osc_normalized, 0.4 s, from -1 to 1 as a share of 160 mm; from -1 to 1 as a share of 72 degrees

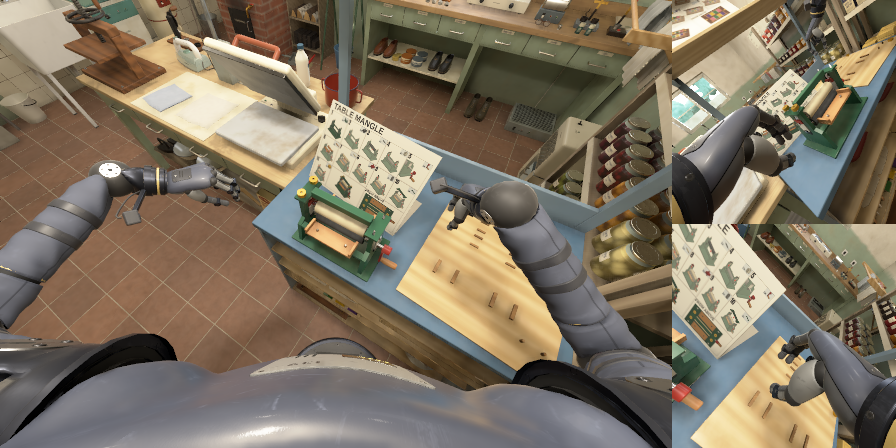R 459 -265 250, 1 3 -100, 94 -35 0, 40, tips 15 19 124, 23 74 125, 6 75 125, -10 41 66, -22 39 59. L 481 301 251, 18 -40 -90, -37 82 -43, 20, tips 15 -30 125, 24 -64 126, 7 -64 126, -10 -40 66, -22 -39 59. Base. Camera 118 4 747, 52 3 -85, 6 -100 0

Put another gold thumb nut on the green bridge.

[-0.117, -0.567, -0.144, 0.000, 0.003, -0.201, 0.15, 0.000, 0.000, 0.000, 0.000, 0.000, 0.000, 0.000, 0.000, 0.000, 0.000, 0.000, 0.000, 0.000, 0.000, 0.000, 0.000, 0.000, 0.000, 0.000, 0.000, 0.000, 0.59, 0.000, 0.000, 0.000, 0.000, 0.000, 0.000, 0.000, 0.000, 0.000, 0.000, 0.000, 0.000, 0.000, 0.000, 0.000, 0.000, 0.000, 0.000]
